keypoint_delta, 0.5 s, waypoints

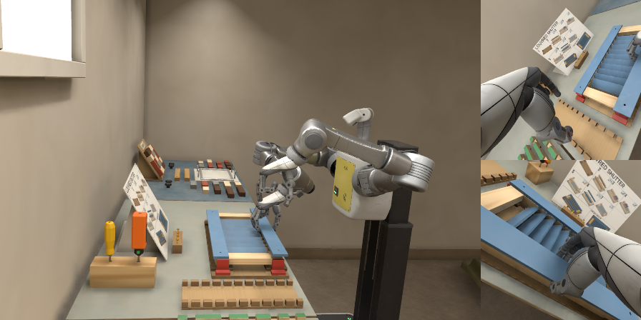R 136 553 1541, -1 100 0, -99 -1 -12, 47, tips 13 18 134, 26 80 136, 7 81 135, -11 47 61. L 122 342 1201, 1 100 0, 92 -1 -39, 44, tips 12 -9 132, 16 -93 134, 7 -47 80, -11 -43 71. Base. Camera 1475, 1 18 98, 100 -6 0

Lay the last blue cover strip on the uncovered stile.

R501512502485500497514500501t499521496i499489498m500489497r500499500 L500500500504500499496500502t500500500i500500499m500500500r500500499 B500500500
